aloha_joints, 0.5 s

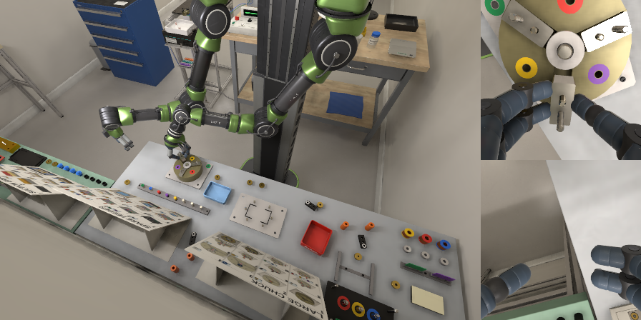R joints 32 18 92 -35 -89 -123, 486 -554 951, 0 0 -100, 9 100 0, 50, tips 0 -34 131, 12 33 132, -12 33 132. L joints -62 23 82 -25 -73 -140, 397 -268 941, 0 -1 -100, 93 -37 0, 14, tips 0 17 145, 12 -14 146, -12 -14 147. Torso joints 700. Base. Camera 798 337 1808, -48 -32 -81, -50 86 -4
[-1.074, 0.403, 1.432, -0.438, -1.280, -2.443, 0.11, 0.000, 0.017, 0.145, 0.012, -0.014, 0.146, -0.012, -0.014, 0.147, 0.567, 0.310, 1.604, -0.605, -1.547, -2.151, 0.40, 0.000, -0.034, 0.131, 0.012, 0.033, 0.132, -0.012, 0.033, 0.132, 0.700, 0.000, 0.000, 0.000]

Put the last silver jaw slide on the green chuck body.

[-1.069, 0.395, 1.422, -0.438, -1.263, -2.439, 0.00, 0.000, 0.004, 0.140, 0.012, -0.002, 0.141, -0.012, -0.003, 0.142, 0.567, 0.310, 1.604, -0.605, -1.547, -2.151, 0.40, 0.000, -0.035, 0.131, 0.012, 0.033, 0.132, -0.012, 0.033, 0.132, 0.700, 0.000, 0.000, 0.000]
